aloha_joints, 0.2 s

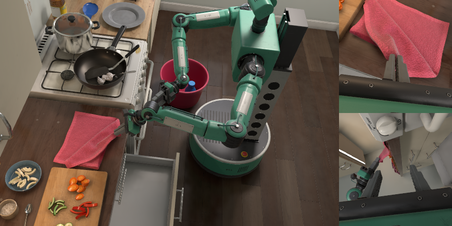R joints 83 -10 -108 88 -14 -49 -155, 542 355 871, 62 78 -11, -16 -1 -99, 57. L joints 99 78 -94 88 72 -53 -152, 690 625 958, 70 14 -70, 21 -98 1, 3. Torso joints 499. Camera 464 1540 2291, 0 -62 -78, -99 -9 8
[1.723, 1.355, -1.632, 1.528, 1.261, -0.924, -2.656, 0.03, 1.454, -0.179, -1.891, 1.541, -0.239, -0.855, -2.711, 0.52, 0.499]

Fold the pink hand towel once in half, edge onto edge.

[1.740, 1.270, -1.605, 1.477, 1.245, -0.947, -2.645, 0.00, 1.454, -0.179, -1.891, 1.541, -0.239, -0.855, -2.711, 0.52, 0.499]
